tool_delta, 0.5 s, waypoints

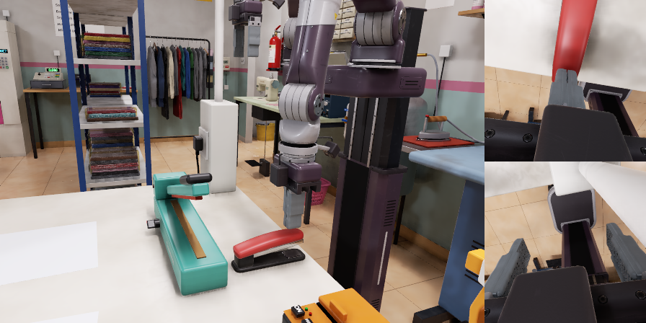R 8 -32 966, 0 100 0, -36 0 93, 94. L 105 284 593, 0 100 0, -36 0 93, 0. Camera 365, 1 28 96, 100 -3 0

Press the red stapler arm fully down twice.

R500500500500500500500 L498499525500500500505
